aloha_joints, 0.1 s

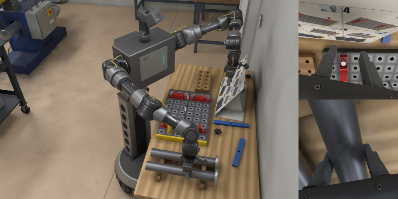R joints 91 9 -125 48 -64 23 -83, 665 -221 923, 0 -1 -100, 61 -80 0, 51. L joints 125 59 -125 125 -77 12 -3, 415 399 1082, 0 0 -100, 42 -91 0, 39. Torso joints 816. Base. Camera 1309 -954 2238, -61 47 -64, 63 78 -3
[2.189, 1.028, -2.188, 2.182, -1.338, 0.210, -0.051, 0.36, 1.582, 0.156, -2.176, 0.840, -1.111, 0.395, -1.448, 0.46, 0.816, 0.000, 0.000, 0.000]

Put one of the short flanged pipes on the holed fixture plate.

[2.189, 1.030, -2.188, 2.184, -1.338, 0.209, -0.051, 0.36, 1.597, 0.165, -2.169, 0.860, -1.121, 0.391, -1.444, 0.37, 0.816, 0.000, 0.000, 0.000]
